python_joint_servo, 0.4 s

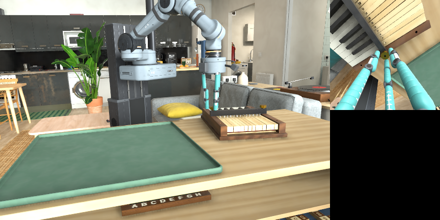R joints 62 -73 50 83 -15 55 118, 563 -57 96, 0 0 -100, 85 -53 0, 33. Torso joints 791. Base. Camera 1149 -894 303, -71 68 -21, 70 72 -4
arm.servo_j([1.079, -1.268, 0.879, 1.445, -0.255, 0.957, 2.060])
arm.gripper.move(0.033)
torso.move(0.791)
base.move(0.000, 0.000, 0.000)

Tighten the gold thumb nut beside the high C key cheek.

arm.servo_j([1.057, -1.245, 0.863, 1.467, -0.255, 0.948, 1.201])
torso.move(0.788)
